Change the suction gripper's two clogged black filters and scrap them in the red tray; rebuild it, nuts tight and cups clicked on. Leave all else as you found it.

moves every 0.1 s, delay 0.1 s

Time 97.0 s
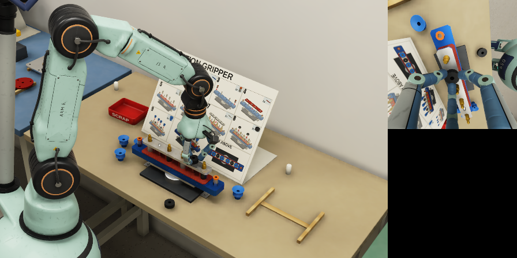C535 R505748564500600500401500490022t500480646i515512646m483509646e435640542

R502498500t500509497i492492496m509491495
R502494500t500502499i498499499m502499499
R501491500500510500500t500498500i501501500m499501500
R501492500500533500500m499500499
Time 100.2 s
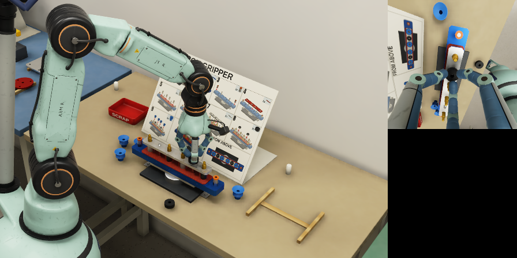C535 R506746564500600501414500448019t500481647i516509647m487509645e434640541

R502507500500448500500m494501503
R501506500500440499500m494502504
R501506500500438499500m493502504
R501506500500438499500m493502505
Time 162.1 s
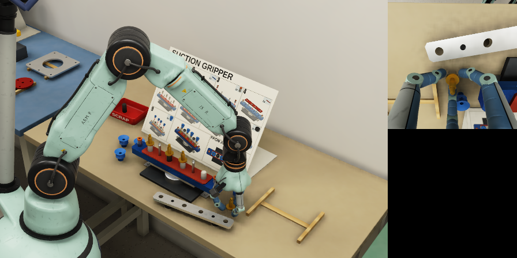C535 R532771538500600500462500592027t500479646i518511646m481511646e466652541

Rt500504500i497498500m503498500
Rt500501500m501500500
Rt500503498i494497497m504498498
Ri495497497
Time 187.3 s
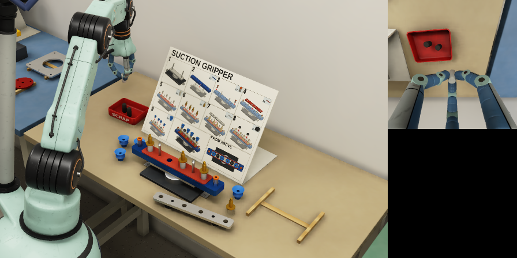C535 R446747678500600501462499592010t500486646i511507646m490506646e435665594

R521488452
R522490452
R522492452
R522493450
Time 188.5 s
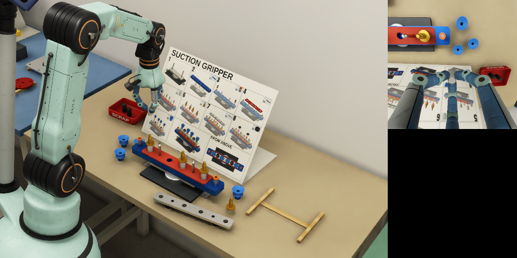C535 R473739613500600501462499592010t500486645i511507645m490506645e433640545

R522508452
R522511452
R521516455
R519520460
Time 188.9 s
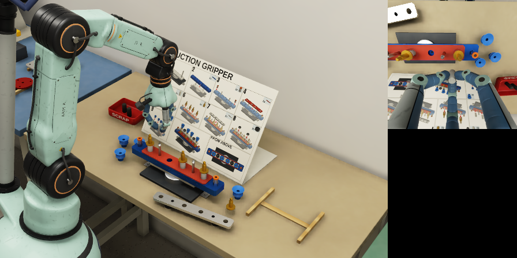C535 R482743592500600501462499592010t500486645i511507645m490506645e428638538

R514522473i486490491m513493493
R508521486
R504513495
R501504499500500500500
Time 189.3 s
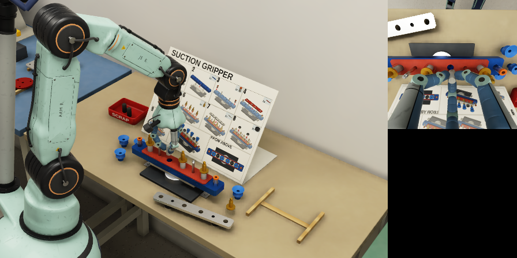C535 R488752579500600500462500592010t500486645i511507645m490506646e430639539

R500500500
hold
hold
hold
hold
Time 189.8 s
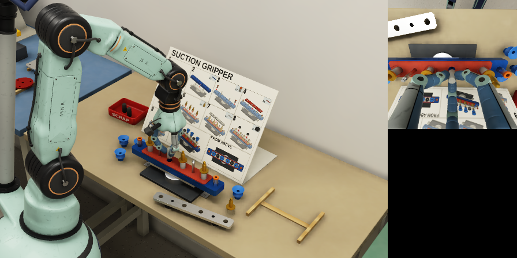C535 R488753579500600500462500592010t500486645i511507645m490506646e430639540

R501499501
hold
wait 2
R500501499
R499503498
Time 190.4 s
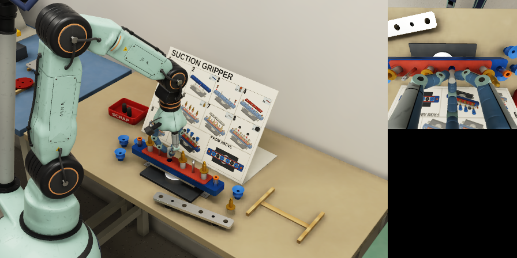C535 R488752579500600500462500592010t500486645i511507645m490506646e430639540

R499504499
R500505500
R500506500
R500506499
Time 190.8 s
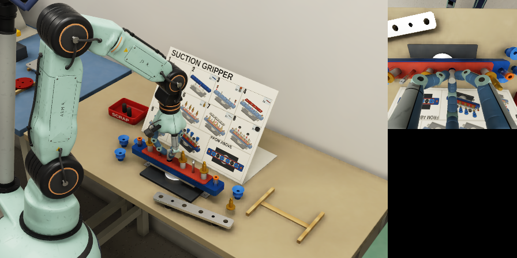C535 R488754579500600500462500592010t500486645i511507645m490506646e431639540

R500505499
R500506500
R500506500
R500505500
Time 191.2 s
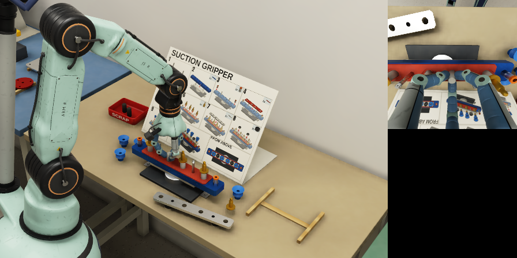C535 R488757579500600500462500592010t500486645i511507645m490506646e432639541

hold
hold
Ri488490492m511494494
Rt500505498i494495497m505497498
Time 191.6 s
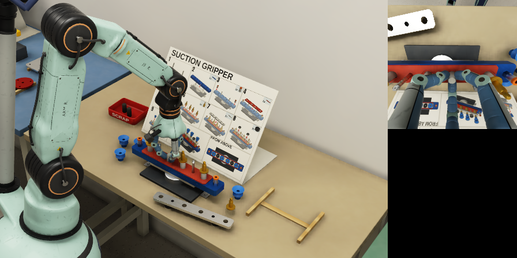C535 R488758579500600500462500592010t500486645i511507645m490506646e433639542

Rt500499500i500501500m499500500
Rt500497500i502501500m498501500
Rt500496500i503502500m497502500
hold
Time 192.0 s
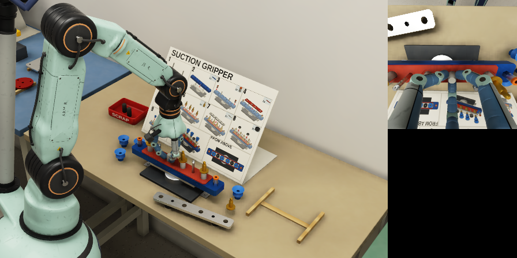C535 R488758579500600500462500592014t500483646i513508646m488507646e433639542

Rt500499500
Rt500499500i502501500m496502500
Ri502501500
Rt500499501i502501501
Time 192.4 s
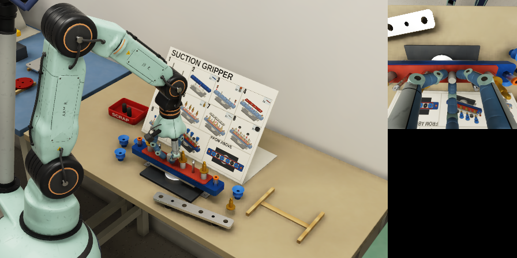C535 R488758579500600500462500592020t500481646i515509646m485509646e433639542

Rt500499501
Rm499501501
Ri501500500
Rt500498500i502501500m498501501
R500491500t500494500i505503500m495503500
R500478500i505503500
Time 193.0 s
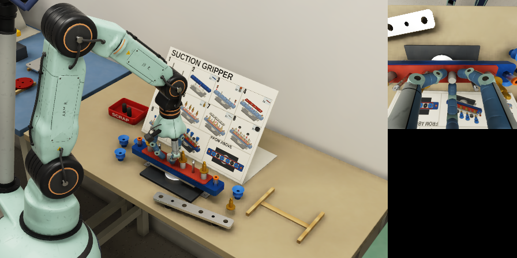C535 R488757579500600500462500592026t500479647i518510647m482510647e433639542

R504466496
R509458491
R518461483
R528471475
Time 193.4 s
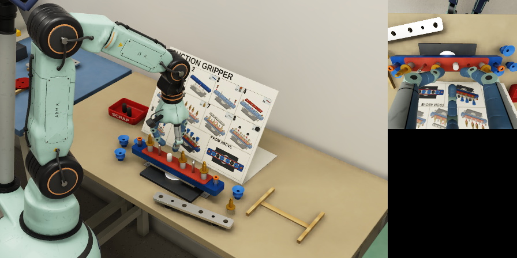C535 R492740575500600500462500592036t500474647i522513647m478513647e425638537

R536484469
R540496465
R541506464
R541513463
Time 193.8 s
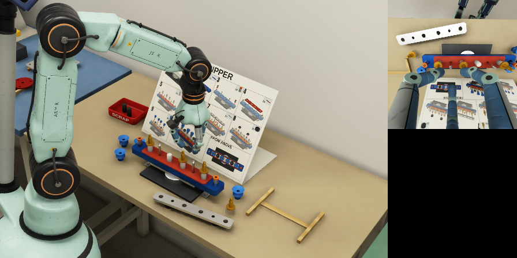C535 R506736562500600501462499592036t500474647i522513647m477513647e429638539

R540520464
R539525465500500499500
R536530468
R532534470
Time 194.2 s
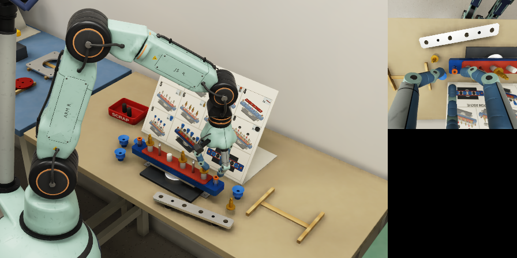C535 R523745546499600501462499592036t500474647i522513647m477513647e444642541

R524533478
R515529487
R506518495
R501507498
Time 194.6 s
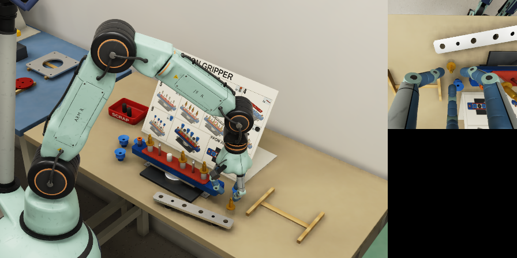C535 R532757538499600501462499592036t500474647i522513647m477513647e458648540

hold
hold
R501502501
R501505502
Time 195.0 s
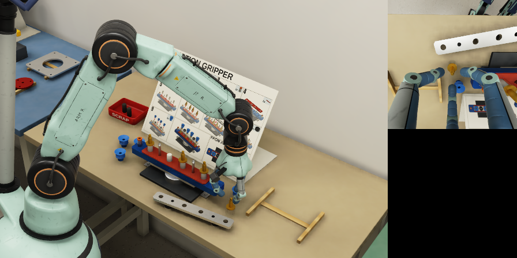C535 R532758538500600500462500592036t500474647i522513647m477513647e459648540

R501510501
R501515500
R501519500
R500522500
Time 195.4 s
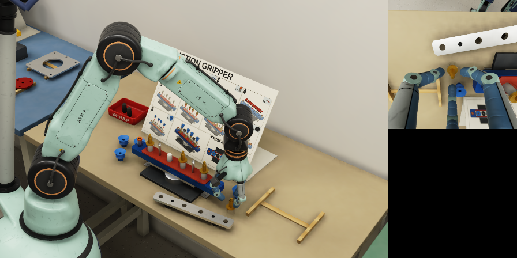C535 R532763538500600500462500592036t500474647i522513647m477513647e461650540

R499521500
R500517500
R500509500
hold
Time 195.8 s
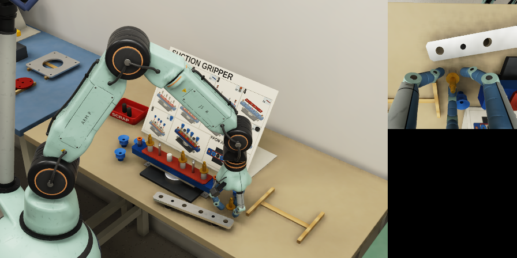C535 R532772538500600500462500592036t500474647i522513647m477513647e466653541

hold
R500500500t500505500i495497500m505497500
hold
Rt500505500i495497500
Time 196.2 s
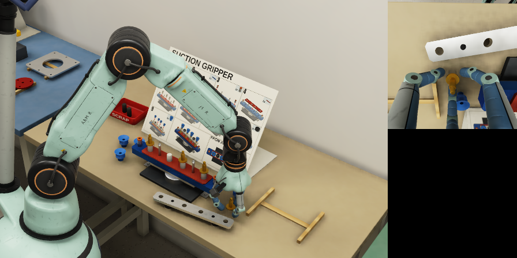C535 R532771538500600500462500592032t500476647i521512647m479512647e466652541

Rt500505500i495497500m505497500
Rt500503499i496498498m504498498
Rt500506497i492495496m508495496
Rt500508496i490494494m509495495
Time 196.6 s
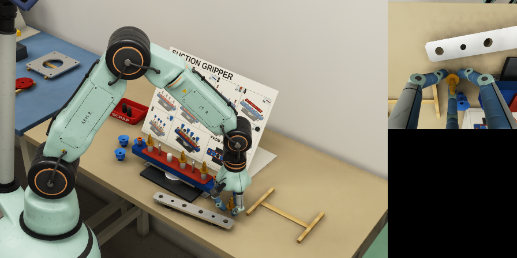C535 R532771538500600500462500592022t500481647i516510647m484509646e466652541

Rt500507497i491495496
hold
hold
R500488501i492494496
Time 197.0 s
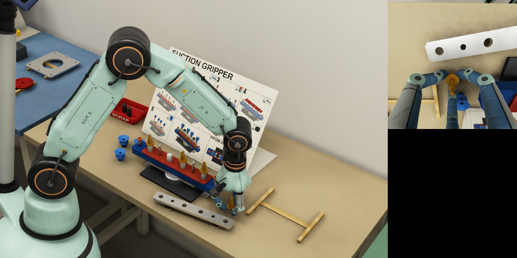C535 R532771538500600500462500592020t500481646i515509646m485509646e466652541

R499474501
R496460503t500505498i494495497m506497498
R492453506
R487451511t500506498i493495497
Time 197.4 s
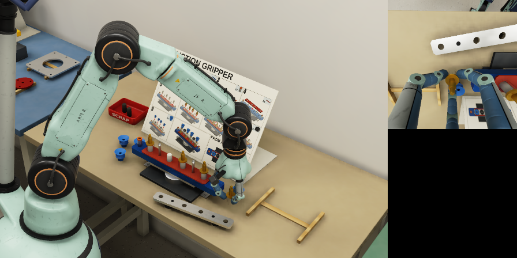C535 R531759540501600500462500592020t500481646i516509646m485509646e460649540

R482453516t500507497i492495496m508496496
R476458522t500508497i490494495m509495496
R470465527
R465475531i490493495
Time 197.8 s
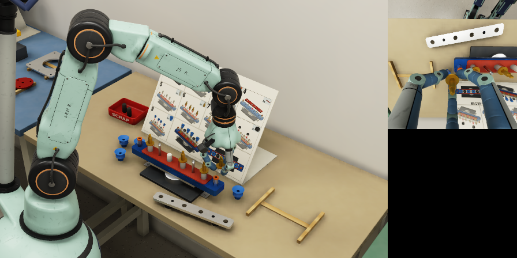C535 R522739547501600500462500592020t500482646i516509646m485509646e445642541

R462484534
R461493536500500501500
R460500537
R461508536
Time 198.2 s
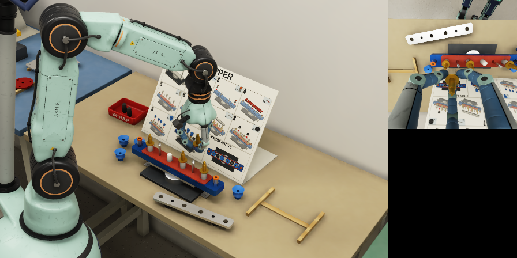C535 R506733562501600499462501592020t500482646i516509646m485509646e430639540

R462516534
R467524529
R473528524
R484528515
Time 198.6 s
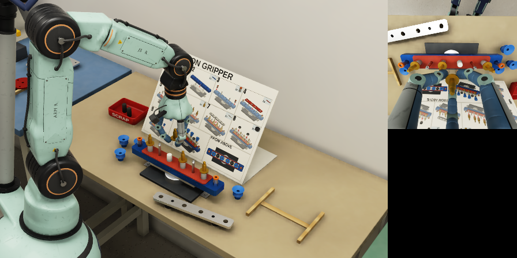C535 R491741576501600500462501592020t500482646i516509646m485509646e425638537

R493523507
R498514502
hold
hold
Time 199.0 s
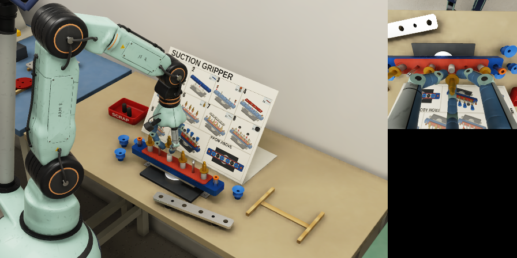C535 R488749579500600500462500592020t500482646i516509646m485509646e428638539

hold
R500501499
R500503499
R500505499
R500506499
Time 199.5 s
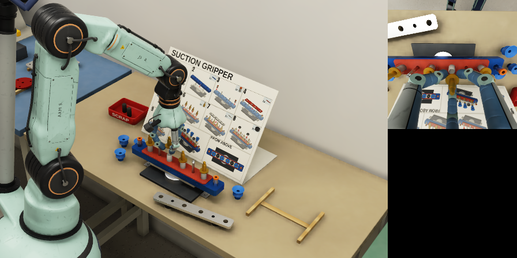C535 R488750579500600500462500592020t500482646i516509646m485509646e428638539

R500506499
R500505500
R500505500
R500506500
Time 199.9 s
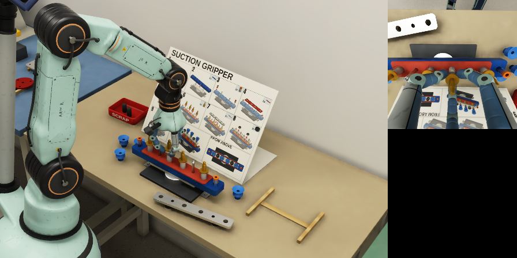C535 R488752579500600500462500592020t500482646i516509646m485509646e429639539

R500506500
R500505500
R500505500
R500505500m508494495
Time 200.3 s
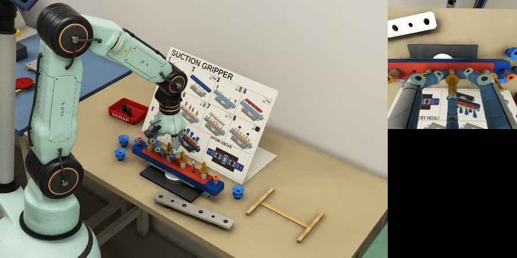C535 R488755579500600500462500592020t500482646i516509646m485509646e431639540

hold
hold
Rt500507497i492494496m507496497
Rt500506497i494495497m505497498
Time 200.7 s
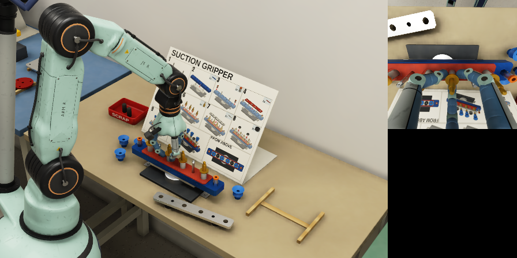C535 R488756579500600500462500592020t500481646i516509646m485508646e432639541

Rt500504499i496497499m503498499
Rt500501500i499499500m501499500
Rt500498500i501501500m499501500
Rt500496499i503502499m497502499
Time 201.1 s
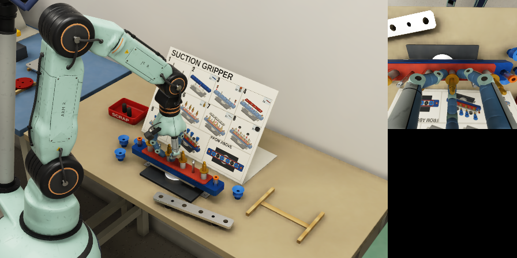C535 R488756579500600500462500592021t500481647i516509647m484509646e432639541

Rt500496499i504502499m496502499
Rt500497500
Ri503502500
Rt500499501m498501501
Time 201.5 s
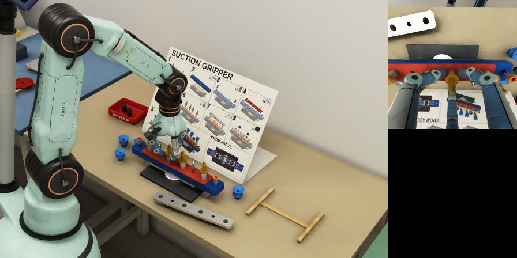C535 R488756579500600500462500592030t500476646i520512646m480511645e432639541

Rm498501501
Rt500499500
hold
Rm500501500
Rm500501500
R500496500t500490500i509505500m491506500
R500487500t500488500i511506500m489506500
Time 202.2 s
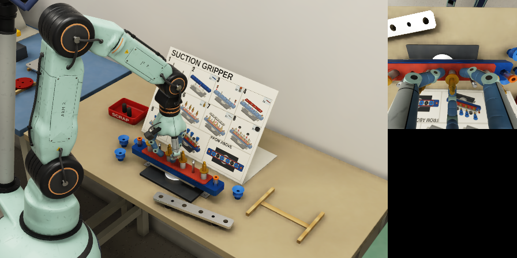C535 R488756579500600500462500592034t500475646i522513646m479512646e432639541

R502477496500502500500
R505468489500507500500
R509467480500513500500
R514474470499519500500
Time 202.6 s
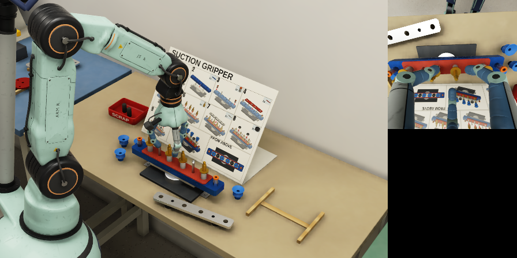C535 R490743574500600501471499596058t500463646i532518646m468518646e424638536

R518482462499524500500
R520493458499526500500
R521504457499527500500
R521514458499527500500
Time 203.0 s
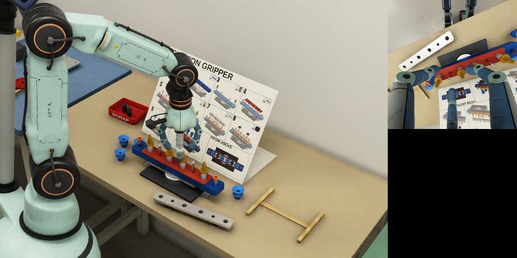C535 R497739559500600501504499600058t500463646i532518646m468518646e422638537

R518524462499524500500
R515533467499521500500
R513539474499517500500
R509542482499511500500
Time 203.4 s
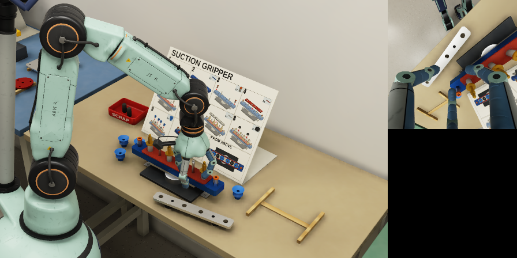C535 R504750543500600501537500593058t500463646i532518646m468518646e431639540

R505541489499507499500
R502533494
R500521498
R500510500
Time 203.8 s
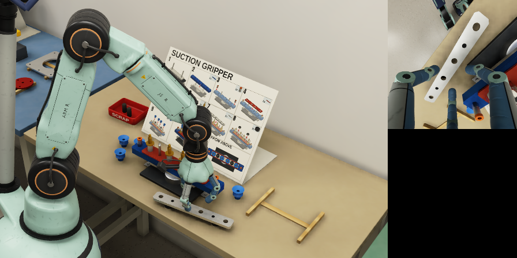C535 R506765538500600500545500589058t500463646i532518646m468518646e443642540

hold
hold
R500506499
R500511499
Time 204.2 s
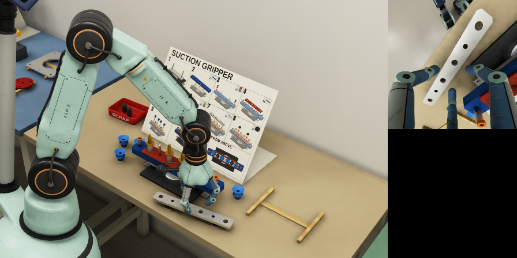C535 R506768538500600500545500589058t500463646i532518646m468518646e446643540

R500512500
R500511500
hold
R500502500
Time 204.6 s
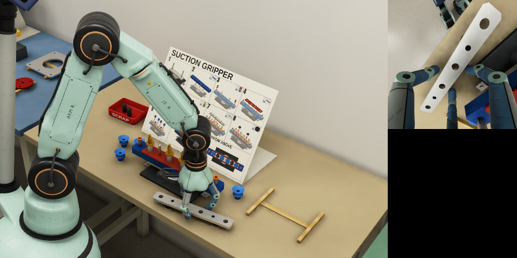C535 R506772538500600500545500589058t500463646i532518646m468518646e449644541

hold
Rt500505500i492495500m504498500
hold
Rt500505500i496498500m504498500
Rt500505500i497498500m504498500
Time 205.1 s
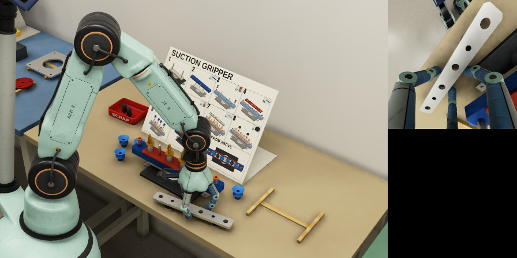C535 R506772538500600500545500589048t500467647i526515646m471516646e449644541

Rt500499500m504498500
Rt500499500m504498500
Rt500503499i496498499m503498499
Rt500509498i492496497m507496497
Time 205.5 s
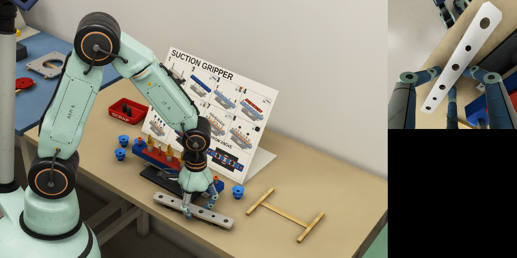C535 R506772538500600500545500589044t500467647i525514646m475515646e449644541

Rt500511497i489494496m509495496
Ri492494497m508495497
Rt500510497i494493498m506494498
Rt500511497i497493498m503494499
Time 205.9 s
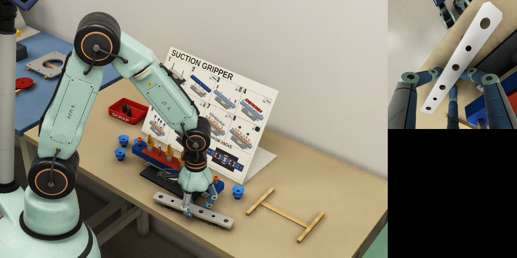C535 R506772538500600500545500589035t500470646i518514645m481514644e449644541

hold
Rt500510497i498493498
hold
R500495500i499492498m501493498
R500486500
R499474502500501500500
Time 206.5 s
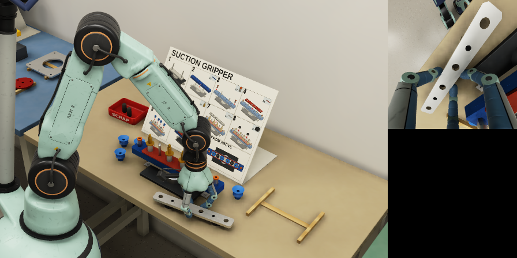C535 R506771538500600500545500589035t500470647i519513645m481514645e448644541

R498462505m500494499
R496456512500501500500
R494456519500503501500
R491462527500504501500
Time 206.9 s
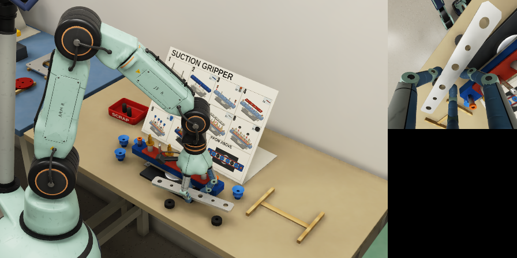C535 R505756541501600500547500588035t500470647i519513645m480513645e437640540

R489468534500504500500
R487476539500505500500
R486482544501506501500t500511496i500492499m500493499
R486490545501506501500
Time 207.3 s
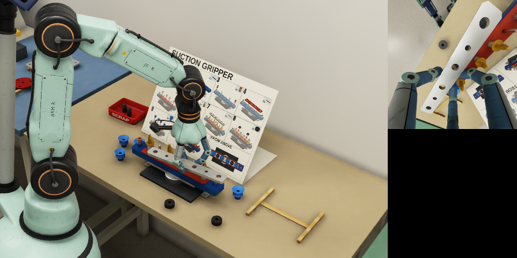C535 R501742555501600499553500585035t500470647i519513645m480513645e426638539

R487498543501506501500
R488505536500505501500
R492513524500503500500
R496514514
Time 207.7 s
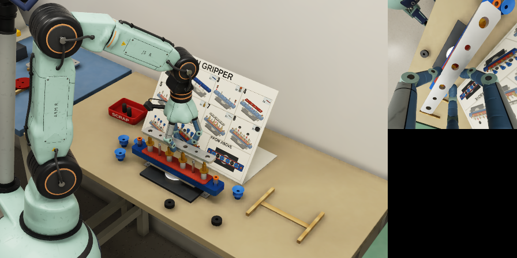C535 R496740573500600499560501580035t500469647i519512645m480513645e427638538

hold
R499502501
hold
R500500500501500500500
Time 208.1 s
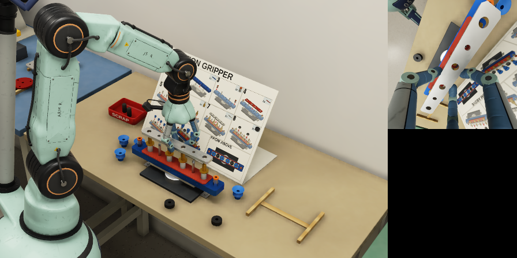C535 R494744576500600499560500580035t500469647i519512645m480513645e429638539

hold
hold
R500500500499501501500
R501501501499502501500
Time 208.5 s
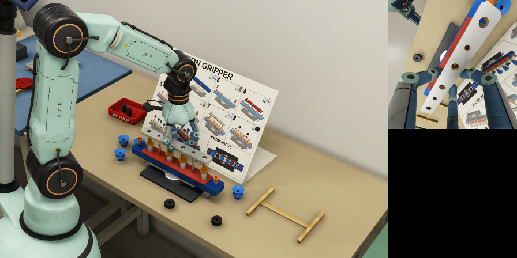C535 R494744576500600500561500580035t500469647i519512645m480513645e429638539

R502502501499502501500
R501504500
R500505500
R500505500
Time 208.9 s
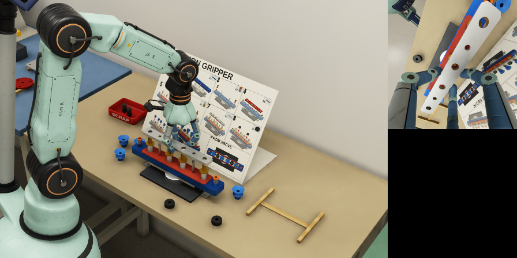C535 R495745576499600499562501578035t500469647i519512645m480513645e430639540

R500505500
R500505500
R500505500
R500506500
